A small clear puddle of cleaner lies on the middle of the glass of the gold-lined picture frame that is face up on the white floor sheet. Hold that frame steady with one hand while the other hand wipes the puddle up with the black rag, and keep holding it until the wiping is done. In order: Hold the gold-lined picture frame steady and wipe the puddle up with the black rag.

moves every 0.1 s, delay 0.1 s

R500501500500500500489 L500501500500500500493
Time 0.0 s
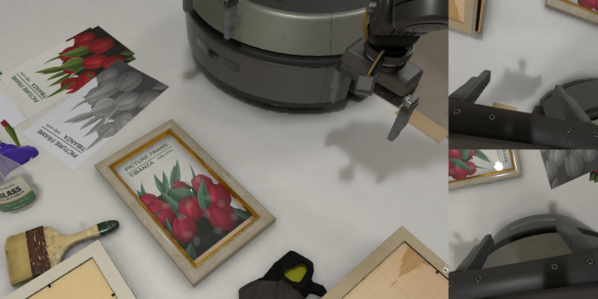C552 R489633432500600500431500572110e490602505 L558642376500600500431500572110e614563363

R497503497499498500500 L497503496
R492507494497494501479 L494505489499499501486e497495495
R485511490494490502500 L489509481498498501500e494491490
R481514486492486502489 L485511475498497502492e491489488
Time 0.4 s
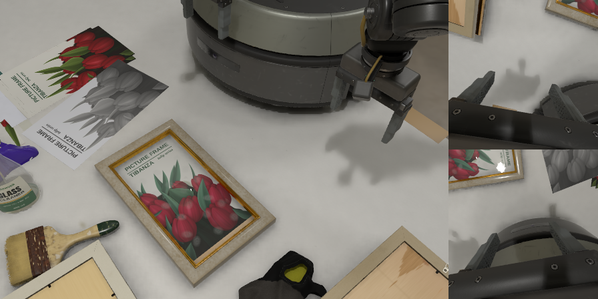C552 R487635430499600497427501568088e489602505 L556643373499600499430500572096e614562362

R479516484492484503500 L482512472498497503500e491494491
R479517484491484503489 L482513471497497503493e492500495
R478517484491484503500 L482513471497497503500
R479516484491484503489 L482512471497497502493
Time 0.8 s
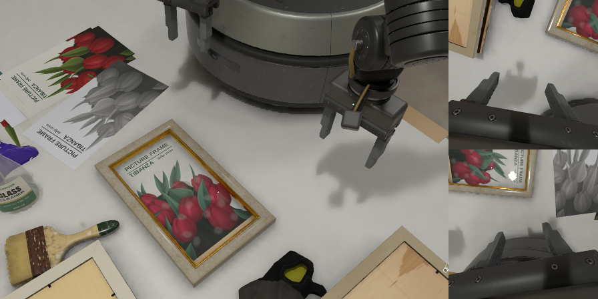C552 R479641423497599484413505550066e486603507 L549648362496600495427500569081e610560358

R479516484491484503500 L482513471497497502500
R479516485491484503489 L482513471497497503492
R479516484491484503500 L483513470497497503500
R479516484491484503490 L482513471497497502493
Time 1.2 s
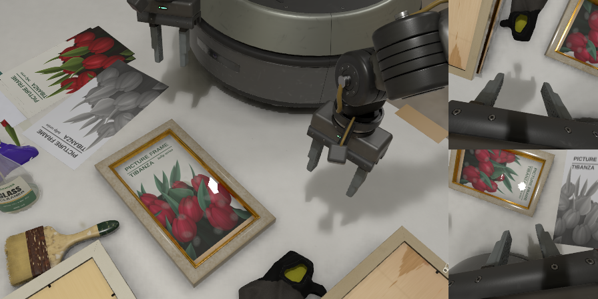C552 R470647417498596472404506527044e484603508 L541653350493599492424500565066e605563358

R479516484490484502500 L482513471497497502500
R479516484490484502489 L482513472497497503493
R480516484491484503500 L483513471497497503500
R480516485491484503489 L483513471497497502493
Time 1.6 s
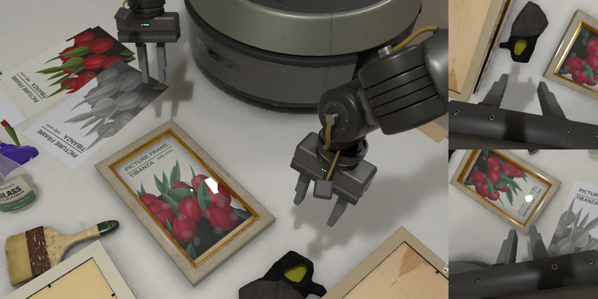C552 R461654410503591459400505503022e480602506 L534659338490599488422500562052e598566358

R480515485492486503500 L482512471497498502500
R480515486494489502489 L482513472497498502492
R483514488497493501500 L485511476
R487510492 L490508483
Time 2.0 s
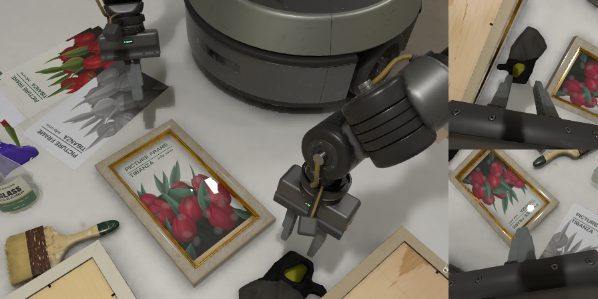C552 R453660404508587451401500484000e470600502 L527664326488598484420500559038e589569358

R493506496 L495505490
R497503498
hold
hold
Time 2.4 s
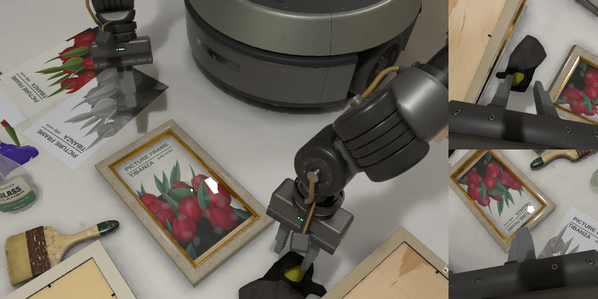C552 R451662402508587451401500483000e467599499 L525665322487598483420500559038e584570358

L500501500
hold
hold
R500503500 L499502500
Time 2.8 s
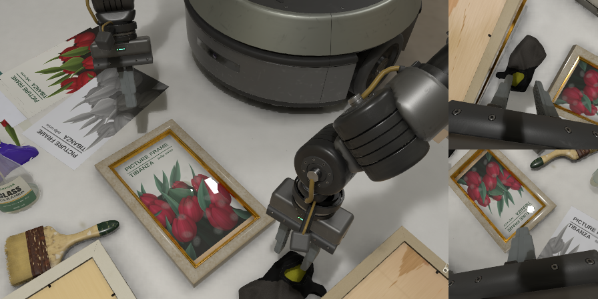C552 R451662402508587451401500483000e467599499 L525665322487598483420500559038e584570358

hold
hold
L500502499
hold
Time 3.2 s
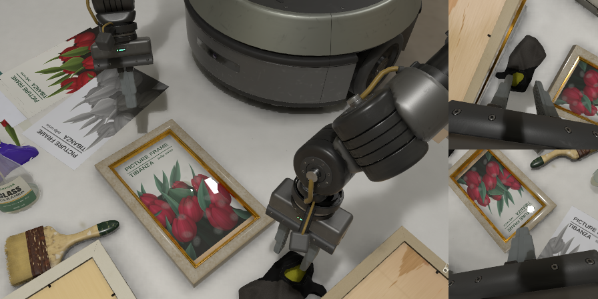C552 R451662402508587451401500483000e467599499 L525665322487598483420500559038e584570358

hold
R500504500 L500504500
R500511500e500509502 L500511500e501507498
R500518500e500518502 L500518501e501515498
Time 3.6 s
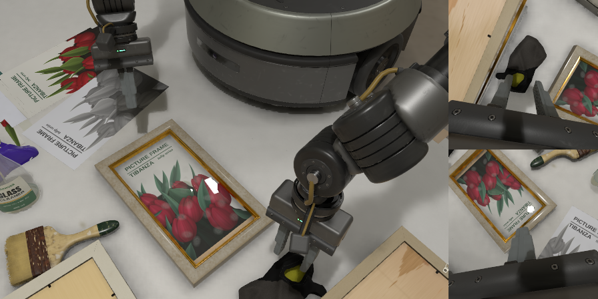C552 R451664402508587451401500483000e467600499 L525667322487598483420500559038e583571358

R500520500e501521502 L500520500e502519499
R500515499e501516501 L500515500e502514499
Le501506499
hold
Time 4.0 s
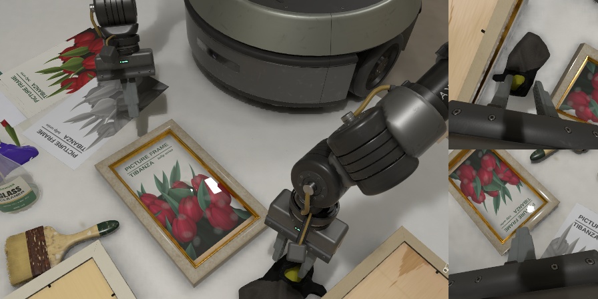C552 R451670402508587451401500483000e467607499 L525673322487598483420500559038e584577357

R499501500 L500501499
hold
hold
R500503499 L499503500
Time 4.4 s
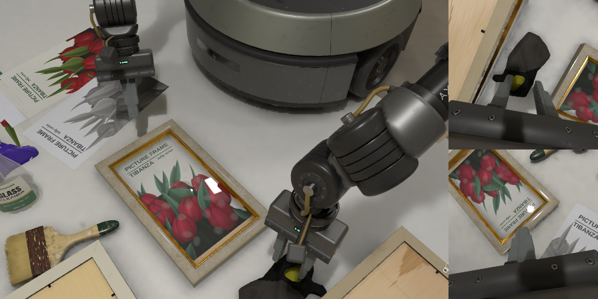C552 R451670402508587451401500483000e467606499 L525673322487598483419500559038e584577357

R499514496 L497515498
R499525493499500500500 L494528496
R498531493 L492536496
R499531494 L493534495
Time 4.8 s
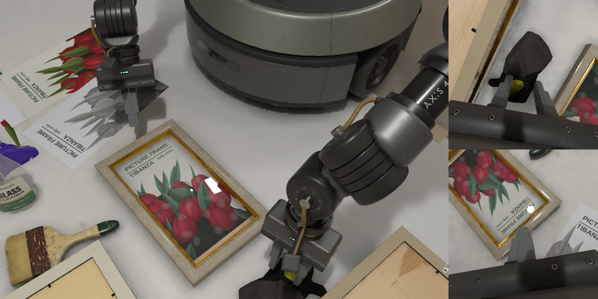C552 R450676400509586450401500483000e466605497 L523680321488598483420500559038e579579359

R499524496 L495527496
R499517499 L497519497
R499509500 L499510498
R500504500
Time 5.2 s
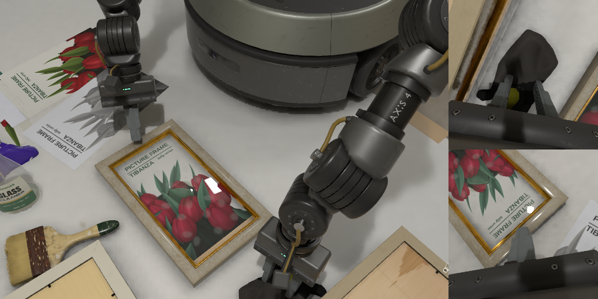C552 R450685399508586450401500483000e464603491 L521690320487598483420500559038e566583363

hold
hold
hold
R500502500 L500502500
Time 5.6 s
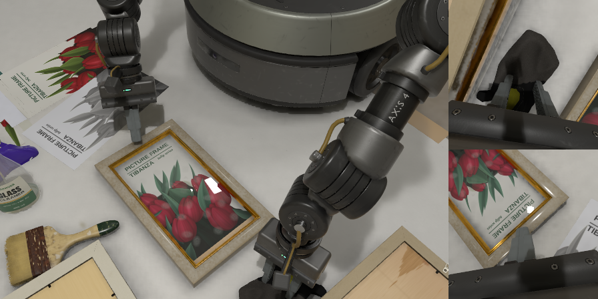C552 R450685399508586450401500483000e464603491 L521690320487598483420500559038e566583363

R500504499 L500503500
R500505499 L500505500
R500505499 L500505500
R500505500 L500505500
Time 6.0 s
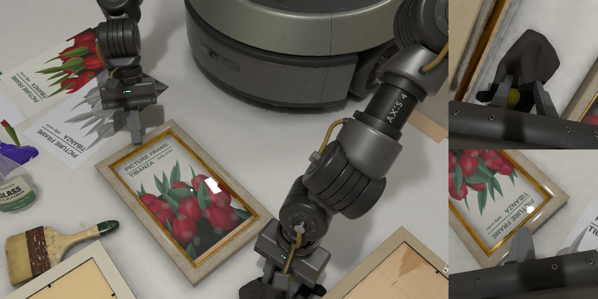C552 R450686399508586450401500483000e464602490 L521691320487598483420500559038e566583364

R500506500
hold
hold
L500505501501500499490
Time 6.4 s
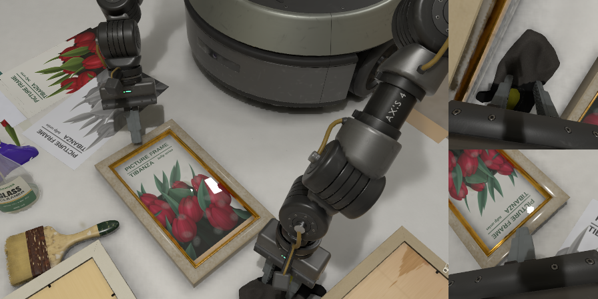C552 R450686399508586450401500483000e464602490 L521691320487598483420500559038e565583364

L500505501501500499490
L500505501500500500490
L501505501500500500490
R500505500 L501505501500500500490
